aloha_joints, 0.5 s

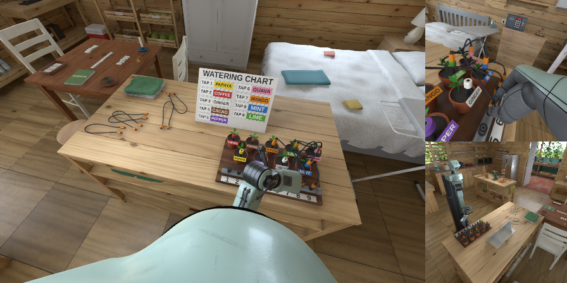R joints 11 -5 135 -34 -95 69, 480 -191 907, 40 -6 -91, 4 -100 8, 0, tips 19 43 148, 22 67 150, 8 54 76, -14 51 68. Torso joints 602. Base. Camera 102 18 1575, 59 15 -79, 25 -97 0
[0.197, -0.081, 2.355, -0.602, -1.654, 1.209, 0.00, 0.019, 0.043, 0.148, 0.022, 0.067, 0.150, 0.008, 0.054, 0.076, -0.014, 0.051, 0.068, 0.602, 0.000, 0.000, 0.000]

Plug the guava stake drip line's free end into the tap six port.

[0.197, -0.085, 2.349, -0.600, -1.648, 1.213, 0.00, 0.021, 0.062, 0.141, 0.025, 0.047, 0.142, 0.008, 0.054, 0.076, -0.014, 0.051, 0.068, 0.602, 0.000, 0.000, 0.000]
